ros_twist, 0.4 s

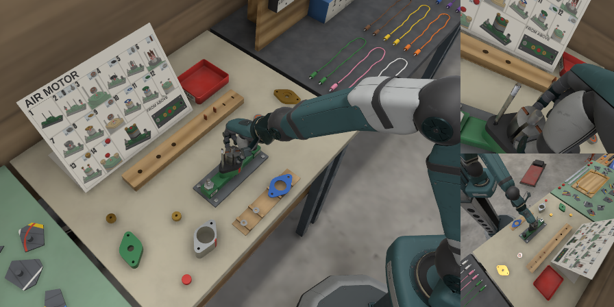R 486 -375 106, 19 9 -98, 52 -86 2, 25, tips 15 18 124, 15 71 125, 7 44 74. Base. Camera 514 238 964, -2 -58 -82, -100 3 0

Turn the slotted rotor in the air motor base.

twist: {linear: {x: 0.000, y: -0.001, z: 0.000}, angular: {x: -0.05, y: 0.07, z: 0.10}}
gripper: {position: 0.007}
thumb: {thumb_x: 0.000, thumb_y: 0.022, thumb_z: -0.002}
index: {index_x: 0.002, index_y: -0.013, index_z: -0.003}
middle: {middle_x: 0.000, middle_y: 0.000, middle_z: -0.008}
cmd_vel: {linear: {x: 0.000, y: 0.000}, angular: {z: 0.000}}
